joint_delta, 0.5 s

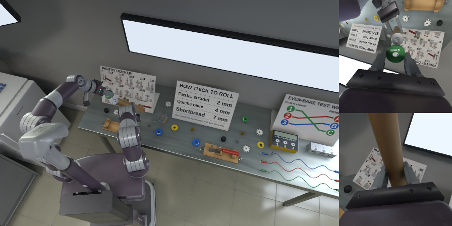R joints -8 24 73 93 0 -114 152, 478 -129 247, 96 14 22, 3 -89 46, 44. L joints -23 5 4 98 23 50 -19, 434 -42 452, 26 -44 -86, 55 80 -24, 49. Torso joints 826. Base. Camera -319 -363 1474, 51 -1 -86, -7 -100 -2

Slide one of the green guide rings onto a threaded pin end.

R500500500500500499500490 L496482540561540423446490 B500500500
